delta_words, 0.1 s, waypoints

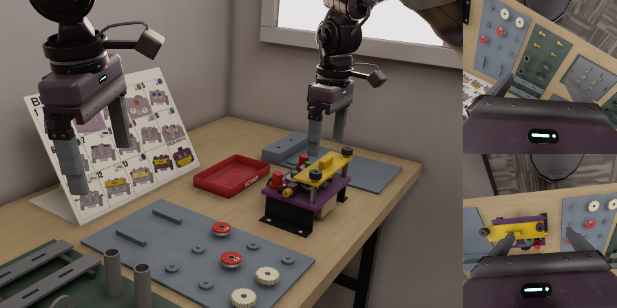R 203 333 899, 0 100 0, -58 0 -82, 108. L -154 237 549, 11 99 9, -22 11 -97, 110. Base. Camera 541, 1 38 93, 100 -3 0

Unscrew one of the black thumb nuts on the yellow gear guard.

R left 12 down 41 away 10 cw 6 close 47 L left 1 B500500500
